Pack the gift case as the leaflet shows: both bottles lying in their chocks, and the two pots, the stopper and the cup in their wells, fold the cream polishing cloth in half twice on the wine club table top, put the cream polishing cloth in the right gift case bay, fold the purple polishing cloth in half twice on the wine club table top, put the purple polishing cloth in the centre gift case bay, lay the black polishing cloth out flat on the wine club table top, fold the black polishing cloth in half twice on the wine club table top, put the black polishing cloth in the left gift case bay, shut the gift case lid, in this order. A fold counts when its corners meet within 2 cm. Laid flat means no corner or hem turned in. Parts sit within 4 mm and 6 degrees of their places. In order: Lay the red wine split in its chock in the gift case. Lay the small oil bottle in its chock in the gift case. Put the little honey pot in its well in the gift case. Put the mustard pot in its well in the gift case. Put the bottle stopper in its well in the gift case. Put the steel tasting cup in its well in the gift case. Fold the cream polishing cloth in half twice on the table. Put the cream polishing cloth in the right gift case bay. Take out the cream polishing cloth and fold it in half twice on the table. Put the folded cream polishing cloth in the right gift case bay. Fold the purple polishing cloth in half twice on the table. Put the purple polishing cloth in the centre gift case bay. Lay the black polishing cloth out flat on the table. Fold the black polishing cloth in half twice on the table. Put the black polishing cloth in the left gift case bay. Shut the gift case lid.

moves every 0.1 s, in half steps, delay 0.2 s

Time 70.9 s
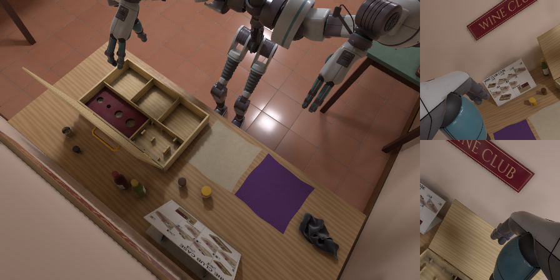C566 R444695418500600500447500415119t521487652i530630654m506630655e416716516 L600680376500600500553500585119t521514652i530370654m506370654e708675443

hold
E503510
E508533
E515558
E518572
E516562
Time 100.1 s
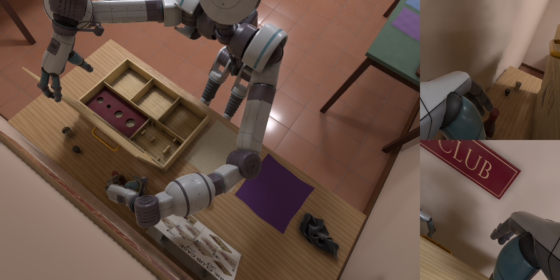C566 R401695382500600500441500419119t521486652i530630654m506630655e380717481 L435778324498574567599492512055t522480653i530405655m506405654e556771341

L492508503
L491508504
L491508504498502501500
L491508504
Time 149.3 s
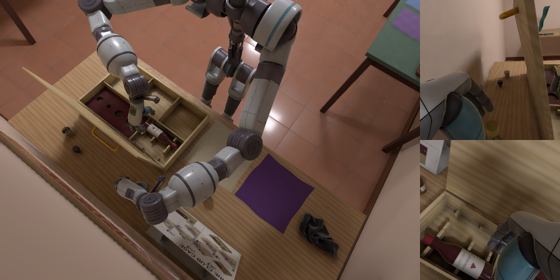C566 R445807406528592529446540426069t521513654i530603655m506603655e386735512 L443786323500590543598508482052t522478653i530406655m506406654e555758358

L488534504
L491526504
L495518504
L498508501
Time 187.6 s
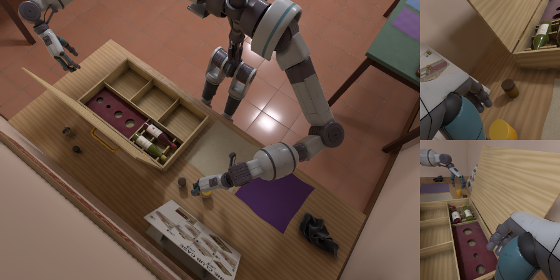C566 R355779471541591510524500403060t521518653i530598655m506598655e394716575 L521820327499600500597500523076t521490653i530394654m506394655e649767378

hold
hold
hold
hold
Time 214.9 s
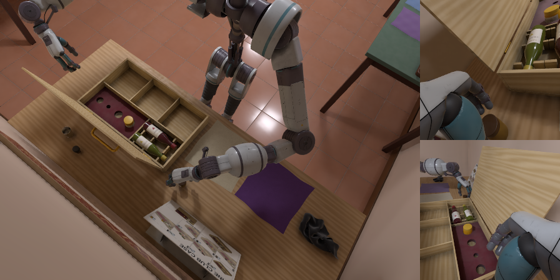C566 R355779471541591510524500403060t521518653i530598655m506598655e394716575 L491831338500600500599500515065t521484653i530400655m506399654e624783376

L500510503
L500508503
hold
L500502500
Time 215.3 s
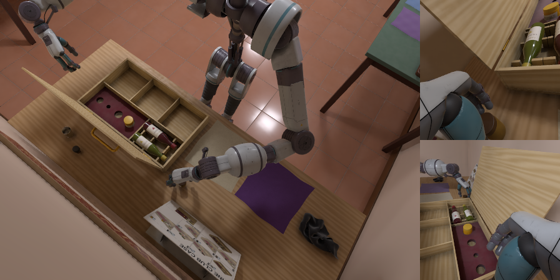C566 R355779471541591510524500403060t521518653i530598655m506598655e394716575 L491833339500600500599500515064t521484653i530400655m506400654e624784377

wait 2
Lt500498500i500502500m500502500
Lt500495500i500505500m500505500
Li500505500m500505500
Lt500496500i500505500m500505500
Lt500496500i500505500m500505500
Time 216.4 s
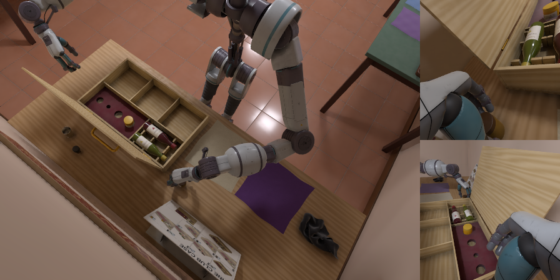C566 R355779471541591510524500403060t521518653i530598655m506598655e394716575 L491834339500600500599500515049t522477653i530408655m506408654e624784377

Lt500495500i500505500m500505500
Lt500496500i500504500
Lt500496500i500505500m500505500
Lt500496500i500505500m500505500
Lt500497500i500505500m500505500
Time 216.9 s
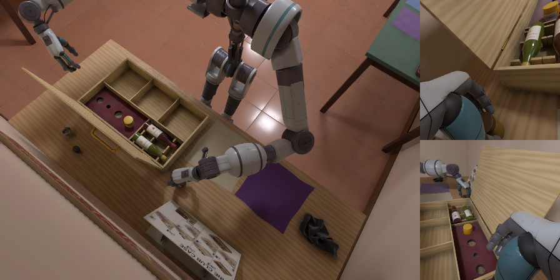C566 R355779471541591510524500403060t521518653i530598655m506598655e394716575 L491834339500600500599500515040t522473653i530414655m506413654e624784377

Lt500496500i500505500m500499500
Lt499500500i500505500
Lt500499500i500501500m500501500
Lt500492498i500504498m500505499
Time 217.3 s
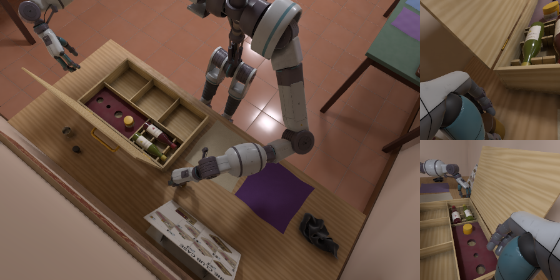C566 R355779471541591510524500403060t521518653i530598655m506598655e394716575 L491834339500600500599500515033t522470653i530419655m506415655e624784377

Lt501487497i500507497m500507498
Lt501492498i500504498m500503499
Lt501492499i500505499m500503499
Lt501490498i499506499m500504499
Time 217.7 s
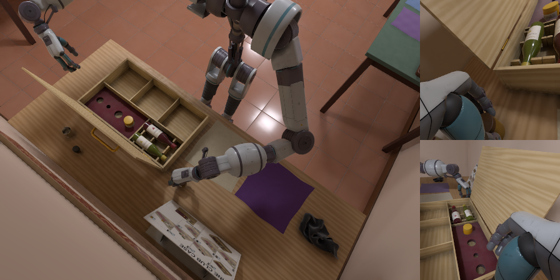C566 R355779471541591510524500403060t521518653i530598655m506598655e394716575 L491834339500600500599500515030t522469653i530420654m506417654e624784377

Lt500489498
Lt500488498i499508498m500505499
hold
Lt501487498m501506499
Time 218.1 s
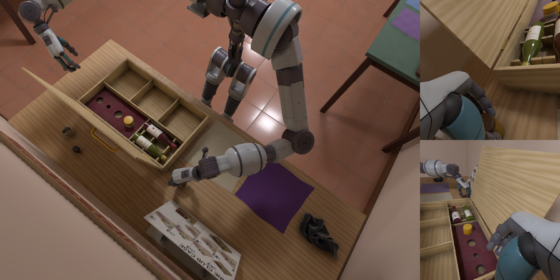C566 R355779471541591510524500403060t521518653i530598655m506598655e394716575 L491834339500600500599500515030t522469653i530420654m505417654e624784377

Lt501487497i500508498
L500496500i500509498m501506498
L501480502t501486497
L502460506
L503436508t500485496i499510497
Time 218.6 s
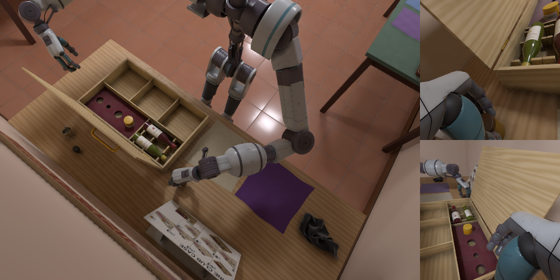C566 R355779471541591510524500403060t521518653i530598655m506598655e394716575 L491833339500600500599500515030t522468653i530420654m506417655e624784377

L507424513
L504422522502502499500t501483496m500507498
L501432536502504499500
L498444548502506499500
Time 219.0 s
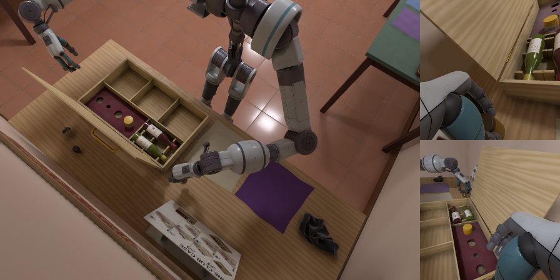C566 R355779471541591510524500403060t521518653i530598655m506598655e394716575 L492820341500600499599500515029t522468653i530421654m506417655e625781375

L495452558502510499500
L491456566502510499500
L491456569500510500500
L488458568500510500500
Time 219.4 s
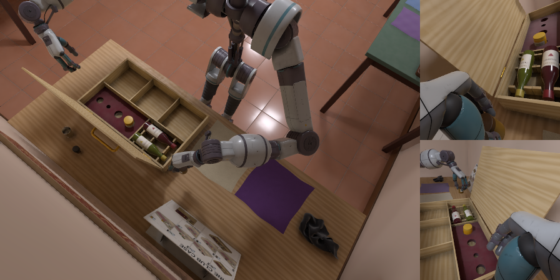C566 R355779471541591510524500403060t521518653i530598655m506598655e394716575 L491809352500600500599500510029t522468653i529421654m505417655e626778373

L484460566502510499500
L469472560
L454482553
L440494551
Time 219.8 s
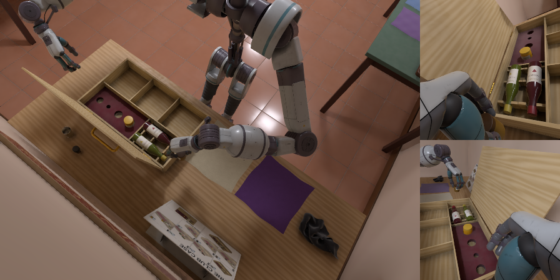C566 R356779471541591510524500403060t521518653i530598655m506598655e394716575 L488801365500600500600500504029t522468653i529421654m505417655e623778372

L434500548
L431502548
L434500548
L435500550
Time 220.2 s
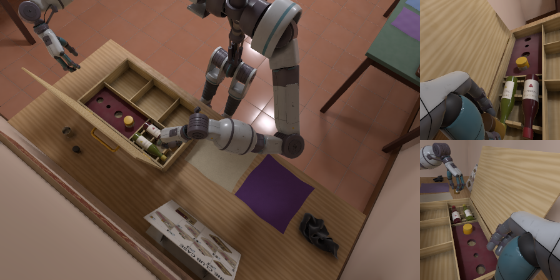C566 R355779471541591510524500403060t521518653i530598655m506598655e394716575 L476800376501600501600499504029t522468653i529421654m505417655e610782371

L434500548
L432502547
L432502547
L432500549
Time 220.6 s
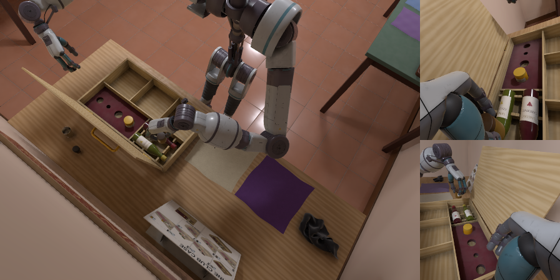C566 R355779471541591510524500403060t521518653i530598655m506598655e394716575 L462800386501600501600499504029t522468653i529421654m505417655e595787373

L433500551
L433504551
L435504550t500484496i500510497m501507497
L434504548
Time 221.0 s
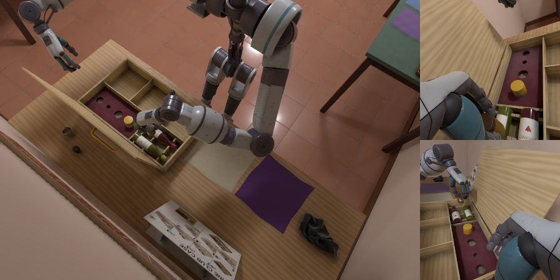C566 R355779471541591510524500403060t521518653i530598655m506598655e394716575 L448800396501600501600499504029t522468653i529421654m505417655e579790376

L432504549
L431504548
L430504546
L431502548
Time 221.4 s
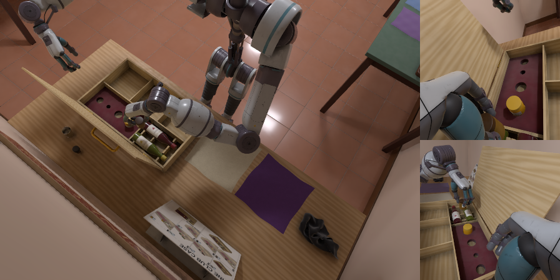C566 R355779471541591510524500403060t521518653i530598655m506598655e394716575 L435802406501600501600499504029t522468653i530421654m506417655e564791380

L432502549
L435502550
L435500547e440492526
L436502549e442490525
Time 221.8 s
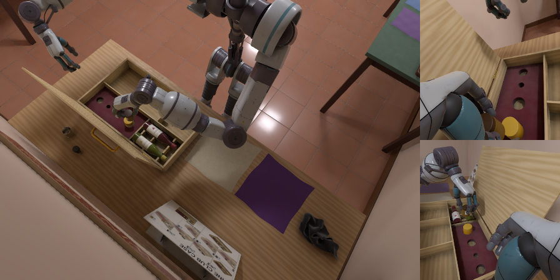C566 R355779471541591510524500403060t521518653i530598655m506598655e394716575 L420803415501600501600499504029t522468653i530421654m506417655e549791386

L437508546
L445522543
L453534534
L466552525
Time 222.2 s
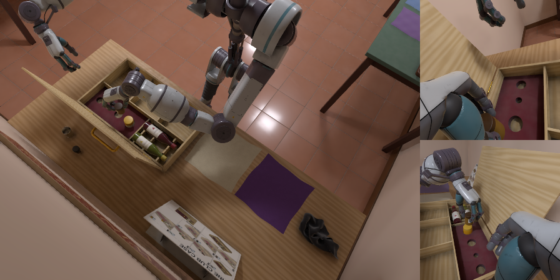C566 R355779471541591510524501403060t521518653i530598655m506598655e394716575 L407804425501600501600499504029t522468653i530421654m506417655e536790392

L479564518
L487556512
L492536506
L496516501
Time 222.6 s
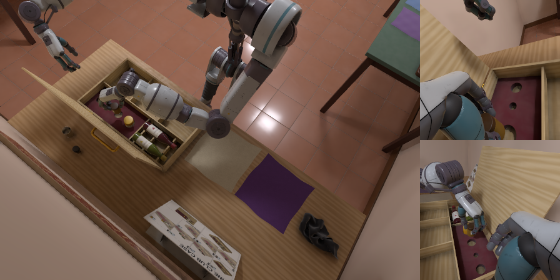C566 R355779471541591510524500403060t521518653i530598655m506598655e394716575 L400815430501600500600499504029t522468653i530421654m506417655e531792398

hold
hold
hold
L501504502
L498508501
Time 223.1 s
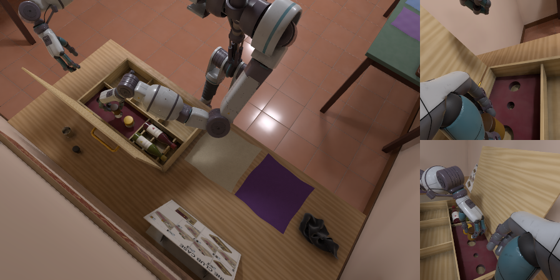C566 R355779471541591510524500403060t521518653i530598655m506598655e394716575 L399818431501600500600499504029t522468653i530421654m506417655e531793400

L498512501
L498512501
L500512503
L500510503
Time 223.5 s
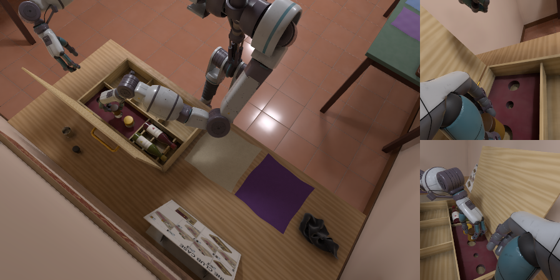C566 R355779471541591510524500403060t521518653i530598655m506598655e394716575 L399820431501600500600499504029t522468653i530421654m506417655e532793401

L498510501
L497510500
L498510501
L498510501
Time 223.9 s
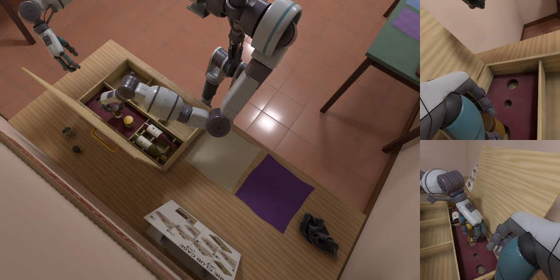C566 R355779471541591510524500403060t521518653i530598655m506598655e394716575 L399822431501600500600499504029t522468653i530421654m506417655e532794401

L501510502
L500510500
L500510500
L502510499
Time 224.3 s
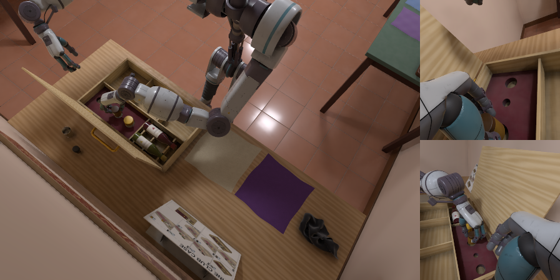C566 R355779471541591510524500403060t521518653i530598655m506598655e394716575 L399824432501600500600499504029t522468653i530421654m506417655e532795402

L502510499
L500512500
L500512500
L500514500
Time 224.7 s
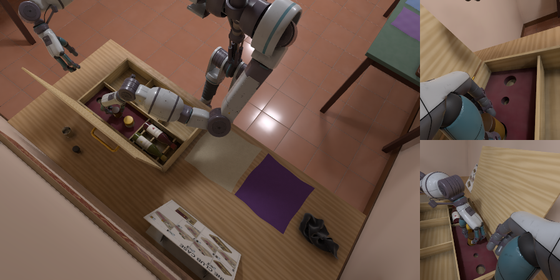C566 R355779471541591510524500403060t521518653i530598655m506598655e394716575 L399827431501600500600499504029t522468653i530421654m506417654e533796402

L499498498
hold
hold
hold
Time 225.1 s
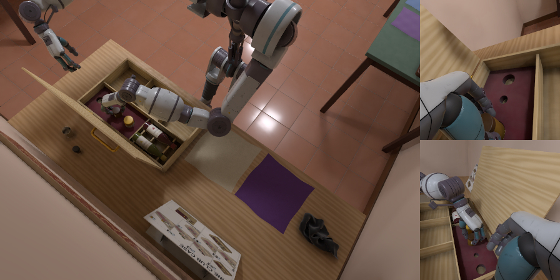C566 R356779471541591510524500403060t521518653i530598655m506598655e394716575 L399827432501600500600499504029t522468653i530421654m506417654e533796403

hold
hold
hold
L501500502
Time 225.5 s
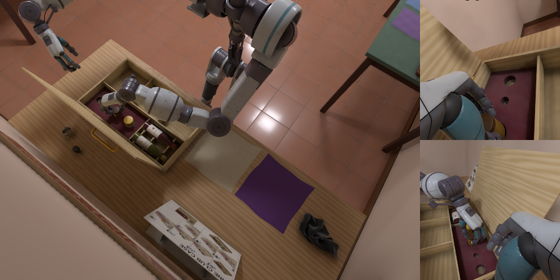C566 R355779471541591510524500403060t521518653i530598655m506598655e394716575 L399827432501600500600499504029t522468653i530421654m506417654e533796403

L502500503
L502502503
L501504502
L502508499
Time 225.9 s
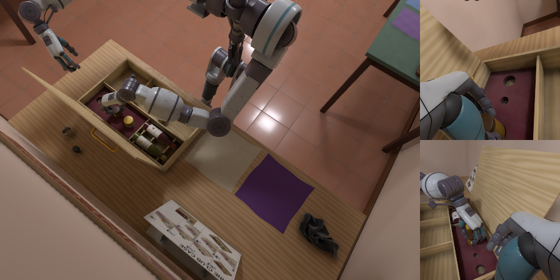C566 R355779471541591510524500403060t521518653i530598655m506598655e394716575 L399827432501600500600499504029t522468653i530421654m506417654e533796403

L502508499
L500508500
L500506500
L500506500
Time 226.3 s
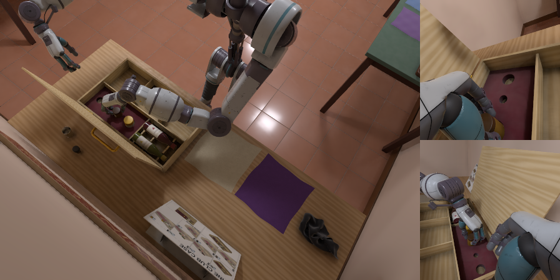C566 R355779471541591510524500403060t521518653i530598655m506598655e394716575 L399829432501600500600499504029t522468653i530421654m506417654e534796403

L500504500
L500504500
L500506500
L500508500
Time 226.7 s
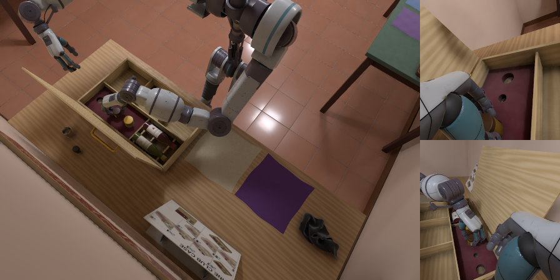C566 R355779471541591510524500403060t521518653i530598655m506598655e394716575 L399830432501600500600499504029t522468653i530421654m506417654e534797403

L500506500
L500504500
L500506500
L501508502
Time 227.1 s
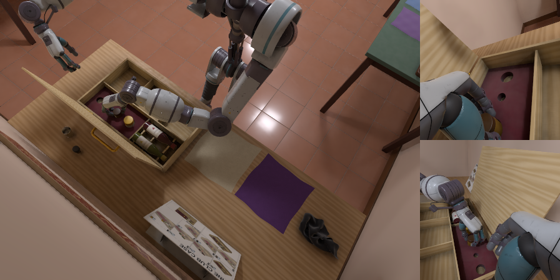C566 R355779471541591510524500403060t521518653i530598655m506598655e394716575 L399831432501600500600499504029t522468653i530421654m506417654e534797404

L501510502
L500498500
L499498498t502483496i500508498m500507498
hold
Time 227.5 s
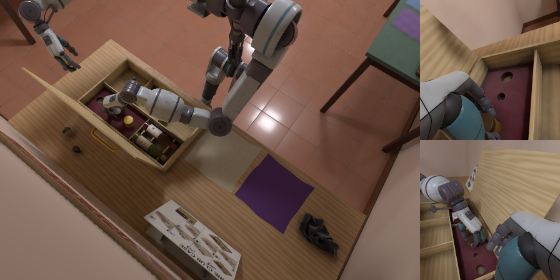C566 R356779471541591510524500403060t521518653i530598655m506598655e394716575 L399832432500600500600500504029t522469653i530422654m506418654e534797404

hold
hold
hold
Lt500492499i500504499m500504499
Lt500501500i500501500m500501500
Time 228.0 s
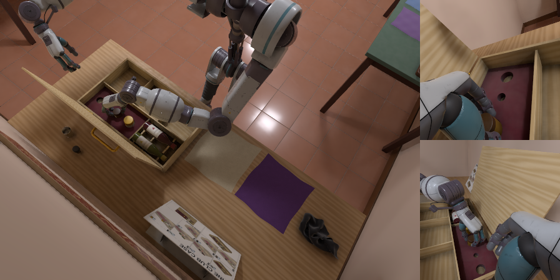C566 R355779471541591510524500403060t521518653i530598655m506598655e394716575 L399831432501600500600499504029t522468653i530421654m506417654e534797404

Li500499500m500499500
hold
Lt500500499i500498500m500498500
hold
